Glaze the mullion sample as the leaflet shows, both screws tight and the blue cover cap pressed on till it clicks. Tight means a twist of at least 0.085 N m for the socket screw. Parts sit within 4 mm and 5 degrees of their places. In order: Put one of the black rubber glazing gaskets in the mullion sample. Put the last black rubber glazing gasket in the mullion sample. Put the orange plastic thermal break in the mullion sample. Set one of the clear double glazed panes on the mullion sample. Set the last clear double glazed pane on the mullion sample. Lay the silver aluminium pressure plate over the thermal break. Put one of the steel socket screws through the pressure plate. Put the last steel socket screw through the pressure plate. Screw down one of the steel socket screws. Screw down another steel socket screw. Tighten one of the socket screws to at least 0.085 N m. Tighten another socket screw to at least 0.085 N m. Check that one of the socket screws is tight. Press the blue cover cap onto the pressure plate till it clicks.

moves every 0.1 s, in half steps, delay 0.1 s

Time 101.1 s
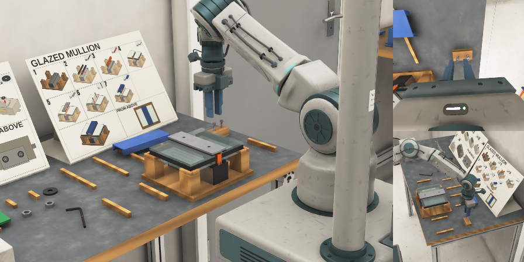C521 R509658688500600499572500569022e512569605

hold
R498502499
R498500499
hold
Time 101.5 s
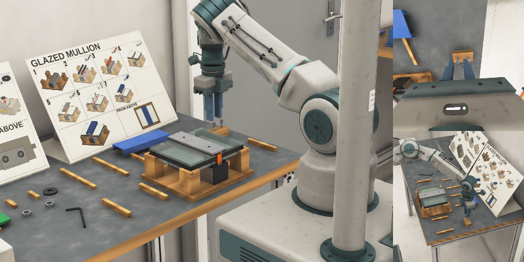C521 R509660688500600500572500569022e512570606

hold
R501508498
R499516496
R497518495
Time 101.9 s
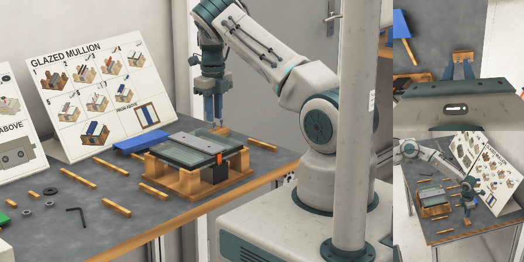C521 R509661687500600500572500569022e512570606

R497512497502500501500
R499508497
hold
hold
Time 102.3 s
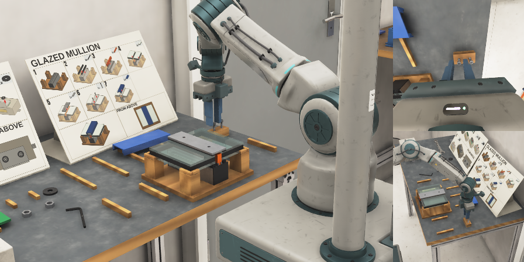C521 R509663687500600501572500569022e511570605

R500500500500500500478
hold
hold
hold
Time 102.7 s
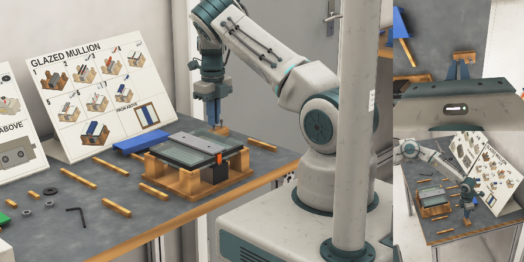C521 R509663687500600501572500569008e511570605

R500498500
R502482501
R503464499
R501450498
R499446496e497478489
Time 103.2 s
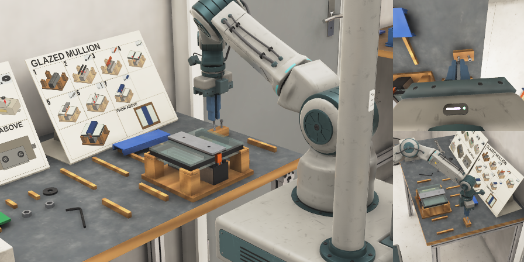C521 R509659687500600501572500569008e511568605

R500452500
R503466499
R502482501
hold
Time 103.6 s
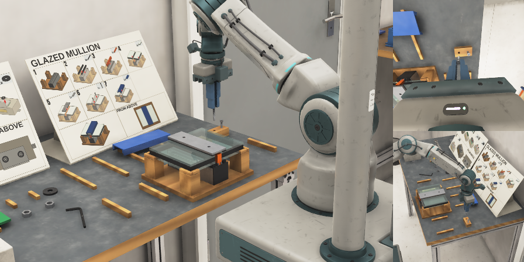C521 R509650686500600501572500569008e512564603

R500500500
hold
R502500501
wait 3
R502500501
hold
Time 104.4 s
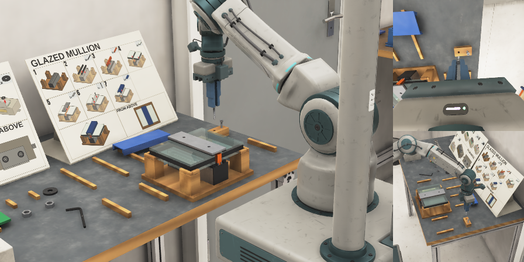C521 R509650686500600501572500569008e512564602

hold
hold
R493482483
R485462463
R474438437500494500500
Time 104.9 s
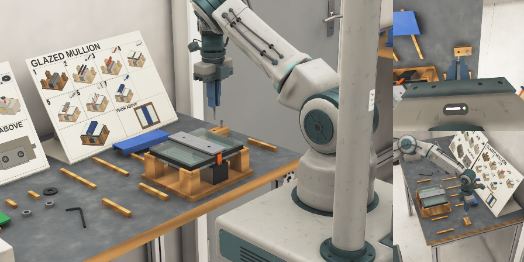C521 R509649686500600500573500569008e512563602

R469432416498486499500
R467444403498470499500
R465464396498452499500e492428415
R462484393498436499500e497438419
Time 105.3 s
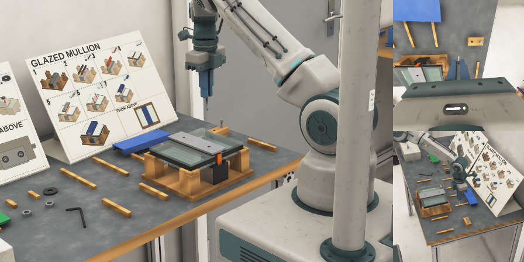C521 R503637670500600501565500576008e509548587

R458494396499428497500
R460502398499424497500
R462504405500426500500
R469506414500436500500
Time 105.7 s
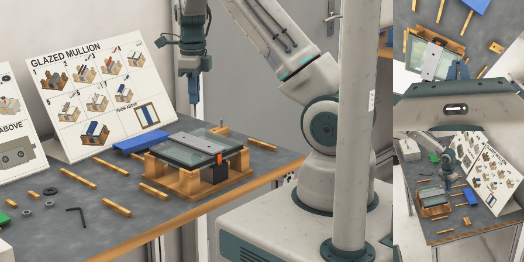C521 R495635649501600500522499598008e510536572

R476506427498448499500
R480508445498462499500
R487510464498474499500
R493514483500486500500
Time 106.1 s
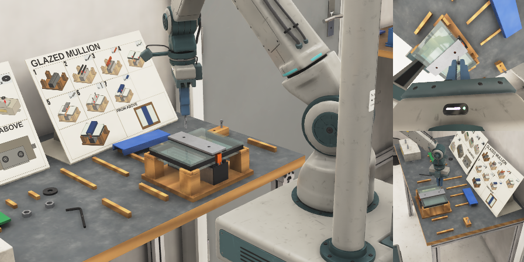C521 R490637633501600500483500599008e514529564

R497516495
R500512500
R501506503500500500500
hold
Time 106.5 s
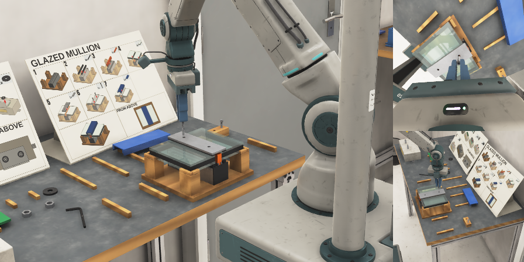C521 R489639631501600500477500597008e513529564

hold
R500500500
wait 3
R501502503
R501504503498500499500
R501508503
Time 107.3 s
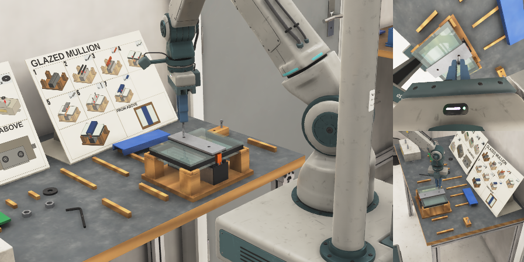C521 R489640631501600500477500597008e513530564

R500508500
R500508500
R500506500
Re492504497
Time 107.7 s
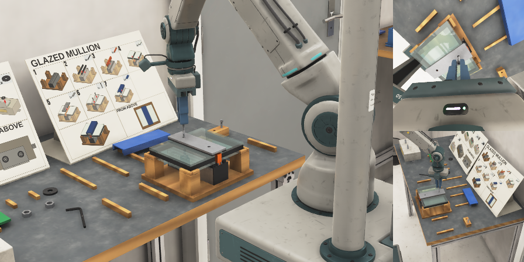C521 R489641632501600499477501597008e512531565

hold
R501500498
hold
R500502500
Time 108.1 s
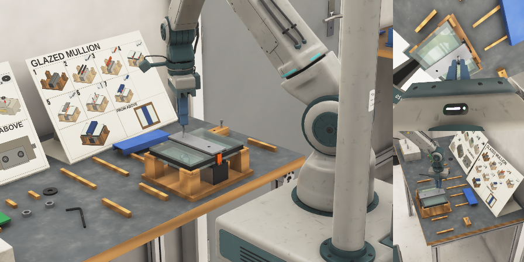C521 R489642632501600499477501597008e511531565

R500510500
R500518500
R501526498
R499528497
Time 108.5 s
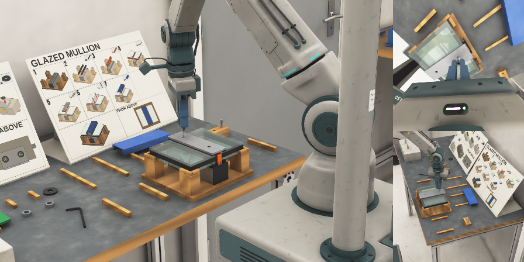C521 R489644632501600499477501597008e511532566

R499526497
R499522497500508500500
R500514500500548500500
R499506497501592503500e471514480
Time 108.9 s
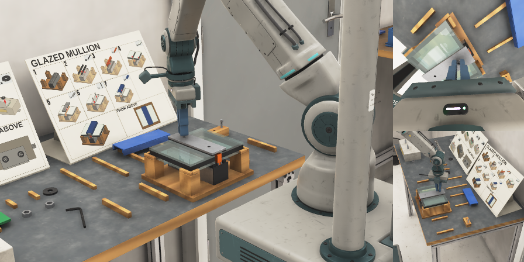C521 R489649632501600500479500598008e509534567

R501504496502618501500
R501504496500624500500
R501504498498624499500e460526474
R501504498498616499514
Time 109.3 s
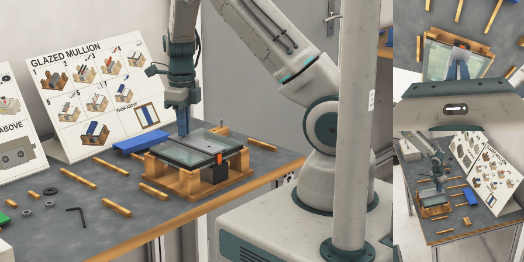C521 R489649632500600501549500587008e503537563

R501504498500576500500
hold
R502498501500506500500
hold
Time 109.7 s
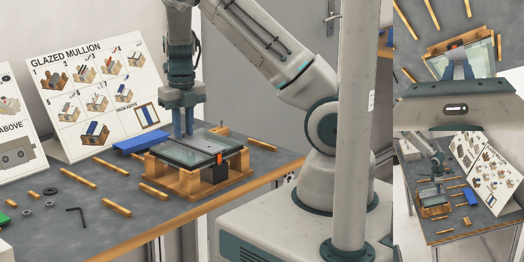C521 R489650632500600501588500548022e498540560

hold
hold
R499482502
R501464511500498500500
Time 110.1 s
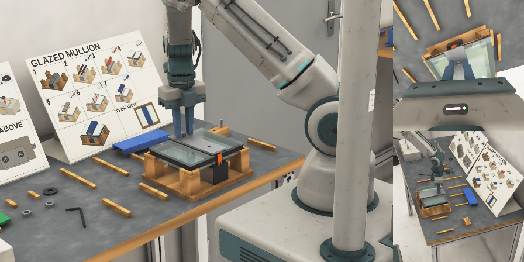C521 R489649632500600500588500548022e498540560

R513466538500494500500
R527484570500490500500e505516548
R541500606498488499500e505534580
R549504628498484499500e513546601
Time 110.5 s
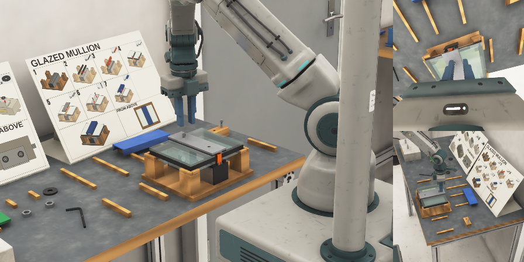C521 R491644639500600500586500551022e500540564

R554504636500482500500e523552609
R555506634500482500500e532556607
R556508630502484501500e538562607
R557512628501484503500e546568604
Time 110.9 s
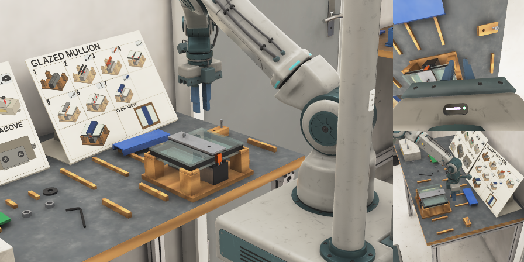C521 R502645665501600499579500561022e504551585

R549526613501484503500
R538542590500488500500
R523554558500492500500
R511556531502496501500
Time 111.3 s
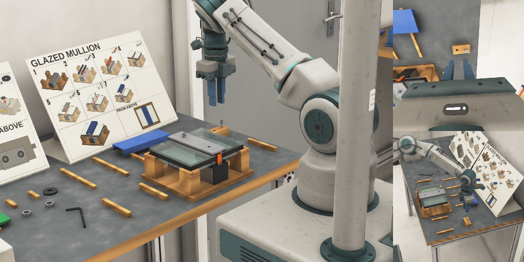C521 R512650688501600499573500569022e513565605

R503546511
R499530502
R498516499
R500508500
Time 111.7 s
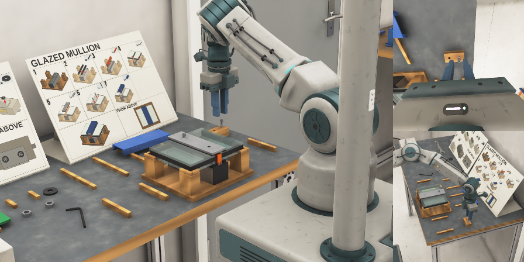C521 R513659692500600499571500570022e515572609

hold
hold
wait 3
R503506499500502500500
R504512499
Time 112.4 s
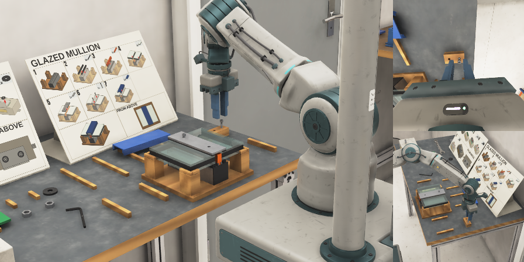C521 R513660692500600500571500570022e515573609

R504514499500502500500
R503510499
R501506498
R500504500
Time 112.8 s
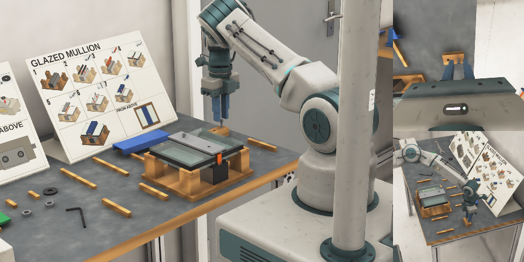C521 R514663692500600500572500569022e515574610

hold
R502500501500500500478
hold
R500500500
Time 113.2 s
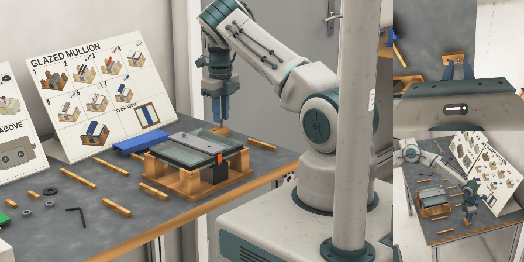C521 R514663692500600500572500569016e515574610

hold
R498490499
R498474499
R500456500
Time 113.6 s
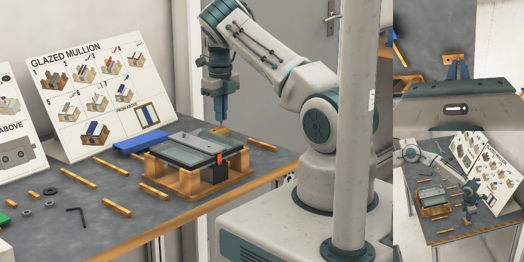C521 R514662692500600500572500569008e515574610

R501446503
R501450503
R504460501e500486494
R503476499
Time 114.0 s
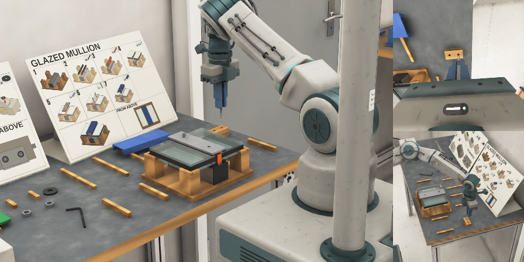C521 R514652693500600500572500569008e516569608

hold
hold
hold
R498482480
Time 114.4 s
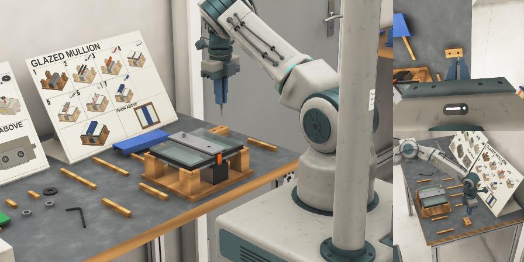C521 R514650692500600500572500569008e516568608

R494464456
R488440422502498501500
R483432398500490500500
R481440374498472499500
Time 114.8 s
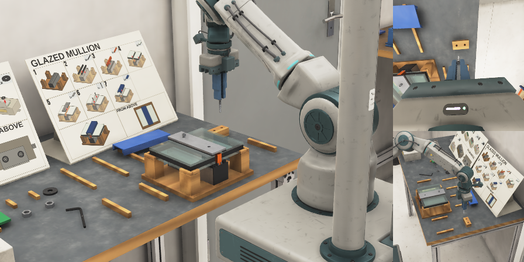C521 R513642682500600501572500570008e513558600

R481458359499454497500e493402386
R481482353499438497500e505412388
R481498353499430497500e519420399
R482506355497426497500e533428408
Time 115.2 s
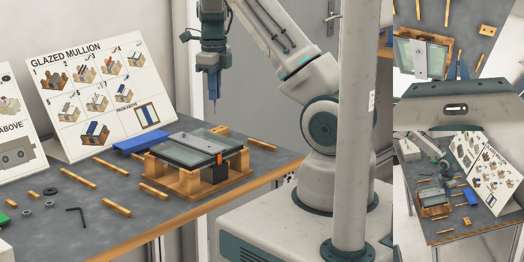C521 R509635653500600501544499590008e512537578

R484504362499426497500e541436414
R486502375499432497500
R487500393498444499500
R490502421498458499500
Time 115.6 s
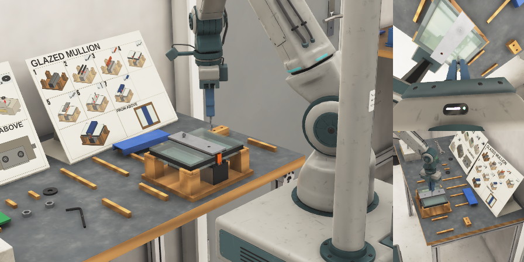C521 R505635626501600501496499600008e520524560

R493504445498470499500
R495510469498482499500
R496516486
R499516497
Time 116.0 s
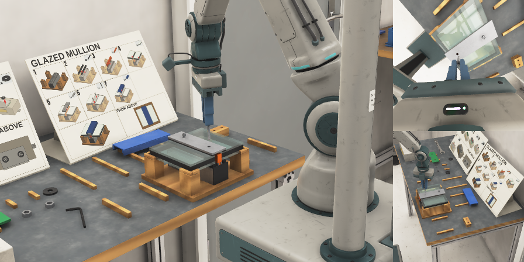C521 R504637616502600500477500597008e525520554

R499510502
R499504502
R500502500
hold
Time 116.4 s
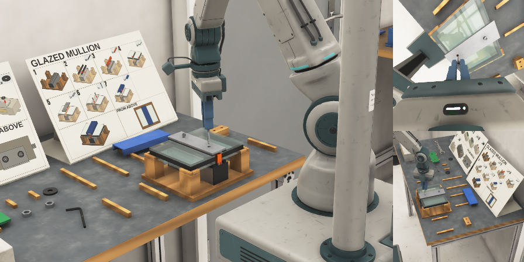C521 R504639616502600500477500597008e524520555

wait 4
R498498499
hold
hold
hold
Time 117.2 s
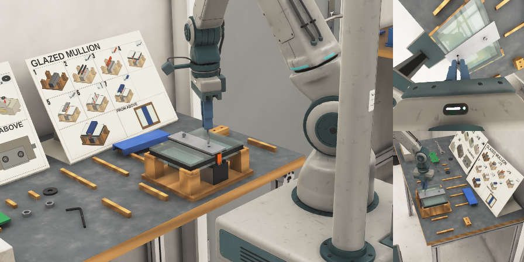C521 R504639616502600500477500597008e524520555

R501506498
R499510496502498501500
R499510496
R501508498500500500500
R502508501
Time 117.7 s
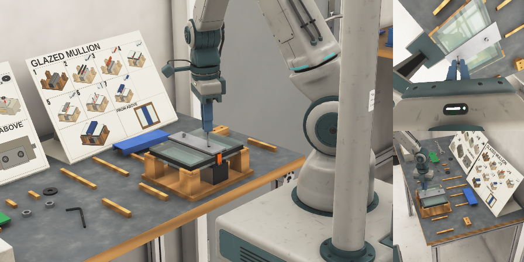C521 R504640615501600501476500597008e524521555

R499508502
R500506500
hold
hold
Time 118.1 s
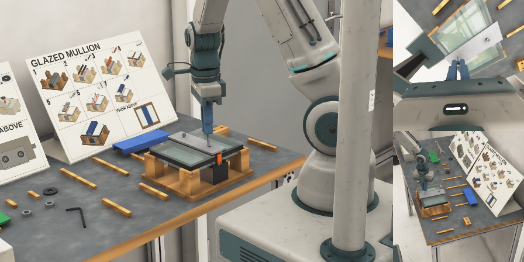C521 R504642615501600500477500597008e523521556

hold
R502508501
R502518501
R502528501
R500530500
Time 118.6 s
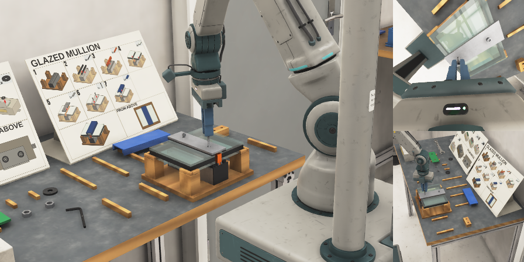C521 R504644615502600500476500597008e522522557

R500526500
R499520502500508500500
R499512502501548503500e476512496
R499506502501592503500e468514483
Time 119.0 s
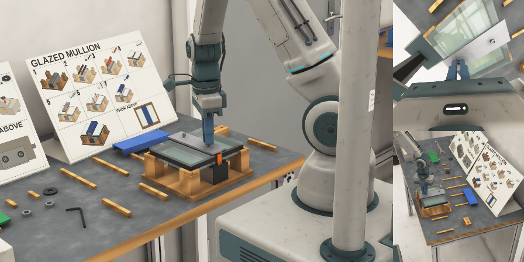C521 R504649615502600500478500598008e519524559

R499506502501618503500
R499506502500624500500
R499506502500624500500e455524477
R500506500500616500514
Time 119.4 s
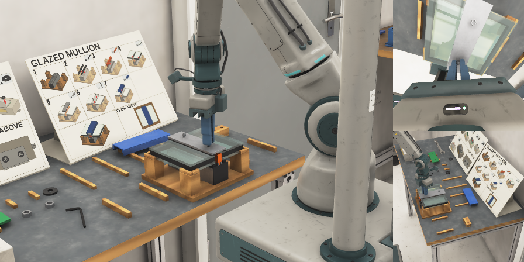C521 R504649616500600500549500587008e513527555

R500506500500576500507
R502502501500532500500
hold
hold
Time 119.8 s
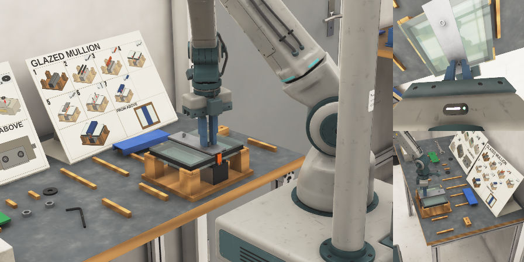C521 R504650616500600500588500548015e507530552

hold
hold
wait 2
R503500499500500500496
R508500501500498500500
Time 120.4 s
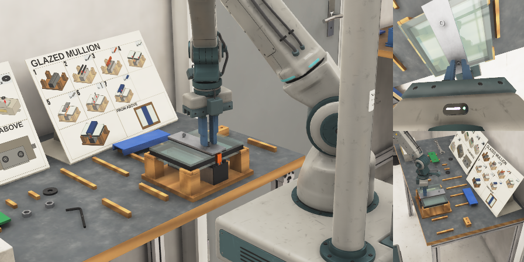C521 R504649616500600500588500548015e507530552

R511500506500496500500
R506500515500494500500
R499500521501494498500
R489500513503494499500
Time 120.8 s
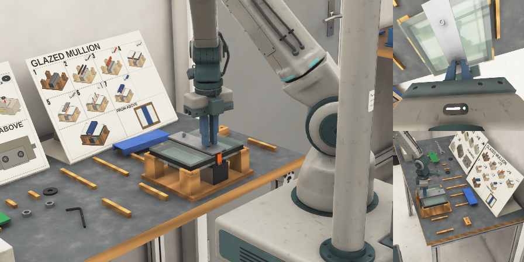C521 R504649616500600500586501550012e508530553

R484502497503494499500
R498502474501494498500e499494479
R513502460500494500500e510486476
R520502471500492500500
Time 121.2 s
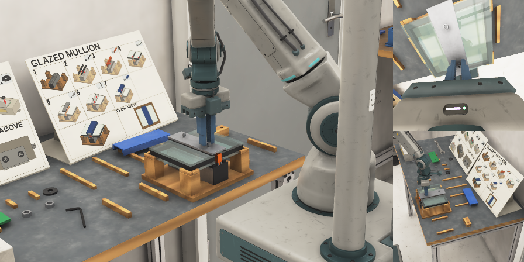C521 R504650616501600501585499553012e507530552

R519500494
R499502523498494499500
R479502537497494501500
R470502532502494501500
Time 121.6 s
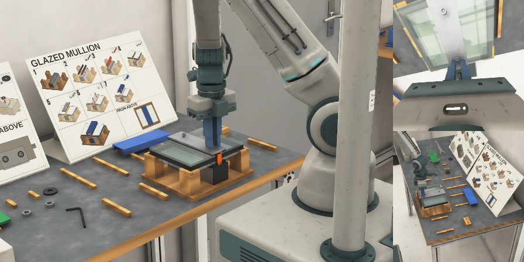C521 R506650613501600500582500557011e509529552

R476500503502494501500
R498498474502494501500
R518498459500494500500
R523500468497494501500
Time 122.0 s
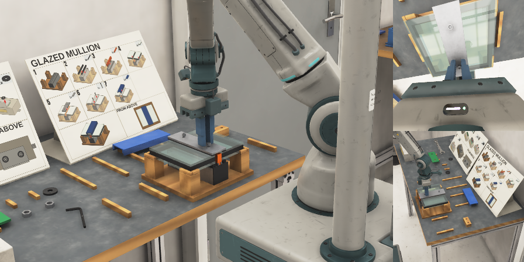C521 R503650617501600501579499561012e508530553

R519500494497494501500
R497500522497494501500
R476500534498494499500
R471500524500494500500
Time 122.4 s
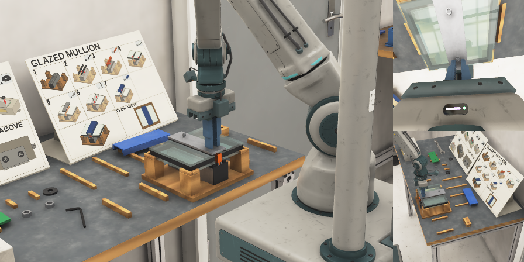C521 R506650614500600500577500564011e510528553

R478500497500494500500e489506490
R503500472500494500500
R524500459500494500500
R530500468497494501500
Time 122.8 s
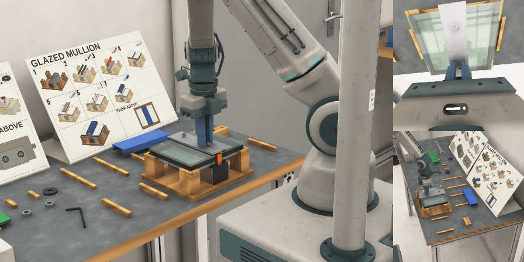C521 R503650617501600501574499567012e508529553

R520498496497494501500
R492498523498494499500
R472498535498494499500
R465500524500494500500
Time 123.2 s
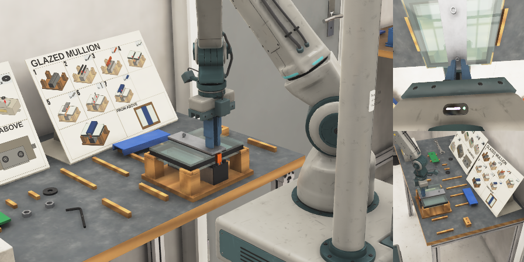C521 R506650614500600500571500571011e511528554

R478502497500496500500
R503500472500494500500
R525500462500494500500e518482483
R536500468496494499500e517486493
